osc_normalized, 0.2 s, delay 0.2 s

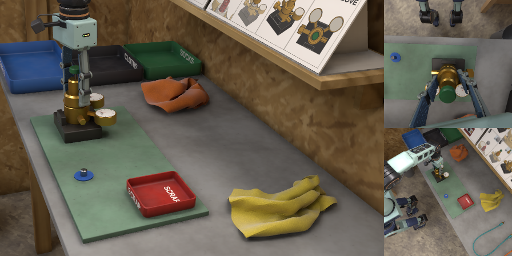R 531 64 112, -1 -1 -100, -27 96 0, 56. Camera 230 -1071 609, 43 79 -44, 89 -45 7

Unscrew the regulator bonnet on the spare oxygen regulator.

[0.000, 0.000, 0.000, 0.004, -0.005, 0.655, 0.36]
